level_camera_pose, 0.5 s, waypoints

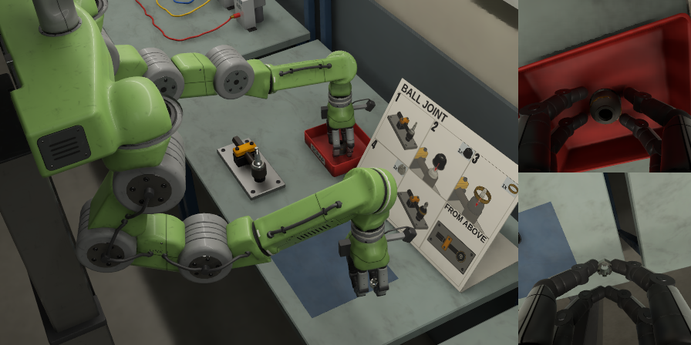R 119 1100 877, 0 100 0, 19 0 -98, 11, tips 19 -13 146, 18 14 146, -18 5 145, -18 -5 145. L 117 1241 1462, 0 100 0, 9 0 -100, 41, tips 19 29 147, 18 -28 146, -18 -29 147, -18 27 146. Base. Camera 1260, -5 67 74, 100 8 0
R530775469500600500519500402011t500500500i500500500m500500500r500500500 L529810615500600500509500400041t500500500i500500500m500500500r500500500 B500500500

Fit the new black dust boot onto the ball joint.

R530775469500600500519500402000t500515493i499476488m500478488r500522488 L529799615500600500510500400043i500498500m500499500r500502500
